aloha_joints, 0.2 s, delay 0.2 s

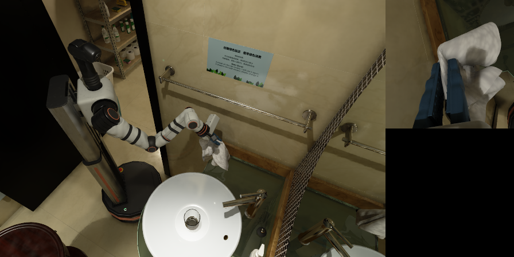R joints 34 10 99 -4 -94 -131, 568 -315 263, 61 -23 -76, -68 -65 -34, 9. Torso joints 810. Camera 239 -904 1180, 20 60 -77, 95 -31 0
[0.596, 0.169, 1.722, -0.068, -1.646, -2.294, 0.10, 0.810]

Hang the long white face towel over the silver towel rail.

[0.579, 0.226, 1.729, 0.014, -1.593, -2.583, 0.00, 0.810]
